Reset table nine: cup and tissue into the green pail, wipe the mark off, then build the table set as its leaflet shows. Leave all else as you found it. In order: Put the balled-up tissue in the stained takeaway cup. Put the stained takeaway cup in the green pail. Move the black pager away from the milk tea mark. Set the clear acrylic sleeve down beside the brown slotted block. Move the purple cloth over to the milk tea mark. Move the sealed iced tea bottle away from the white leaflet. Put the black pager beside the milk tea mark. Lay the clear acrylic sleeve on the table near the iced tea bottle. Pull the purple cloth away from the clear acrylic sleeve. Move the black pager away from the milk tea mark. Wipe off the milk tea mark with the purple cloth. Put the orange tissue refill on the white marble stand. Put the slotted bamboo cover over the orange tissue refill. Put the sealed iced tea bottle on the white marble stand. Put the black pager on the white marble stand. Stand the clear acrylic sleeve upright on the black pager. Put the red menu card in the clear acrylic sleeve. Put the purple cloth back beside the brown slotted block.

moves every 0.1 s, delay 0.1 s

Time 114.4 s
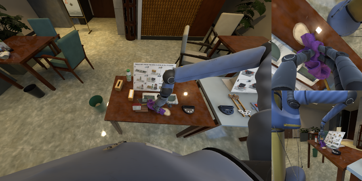C554 R551685339499600499419499441008t500483676i515512677m485514678e649554338

R497493501
hold
hold
hold
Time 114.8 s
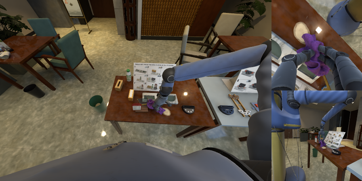C554 R550682340499600499419499441008t500483676i515512677m485514678e648552338

hold
R498494499
R496489498
R495487498
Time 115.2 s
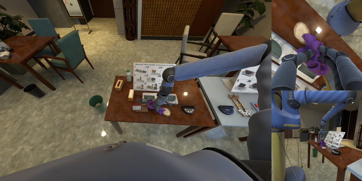C554 R550681340499600499419499442008t500483676i515512677m485514678e648552338

R496488498
R497492499
hold
hold
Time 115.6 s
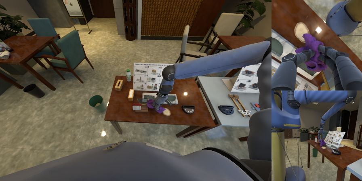C554 R549677340499600499419499441008t500483676i515512677m485514678e648549339

hold
R497494498
R495490498
R494488498
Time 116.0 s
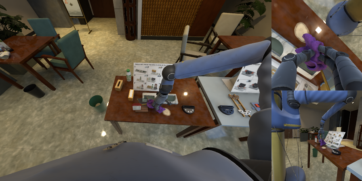C554 R548676339499600499419499442007t500483676i515512677m485514678e647549339

R494489498e498492501
R496493499e500494500
hold
hold
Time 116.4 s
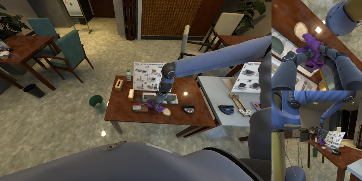C554 R547672339499600499419499441007t500483676i515512677m485514678e646545340

hold
R499498499
hold
hold
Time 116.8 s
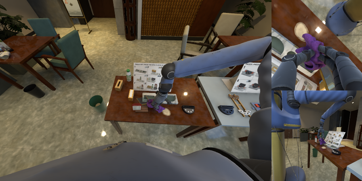C554 R547673339499600499419499441007t500483676i515512677m485514678e646545340

hold
hold
R502502500
R504506501
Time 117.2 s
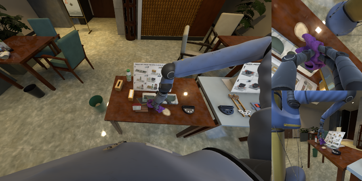C554 R547673339499600499419499441007t500483676i515512677m485514678e646545340

R505508501
R504507500
R504507500
R504506501
